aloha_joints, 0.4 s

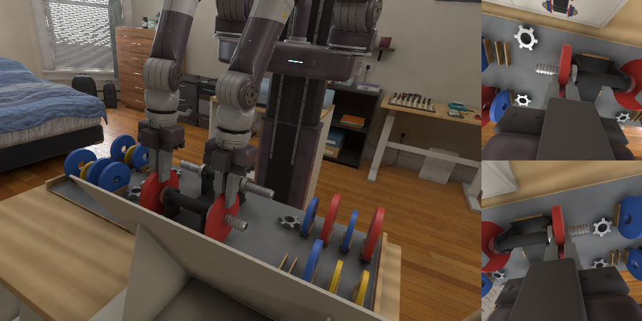R joints -12 60 30 60 -2 26 14, 533 -90 125, 7 0 -100, 0 -100 0, 14. L joints -13 64 20 68 -2 24 15, 532 85 125, 7 0 -100, 0 -100 0, 14. Torso joints 880. Base. Camera 979 330 455, -81 -39 -43, -47 88 9
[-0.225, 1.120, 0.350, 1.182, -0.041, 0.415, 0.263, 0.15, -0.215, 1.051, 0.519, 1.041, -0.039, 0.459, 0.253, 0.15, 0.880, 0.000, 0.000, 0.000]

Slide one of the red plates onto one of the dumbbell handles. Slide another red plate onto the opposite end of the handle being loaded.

[-0.249, 1.118, 0.346, 1.178, -0.044, 0.423, 0.288, 0.00, -0.238, 1.049, 0.515, 1.039, -0.040, 0.465, 0.276, 0.00, 0.881, 0.000, 0.000, 0.000]
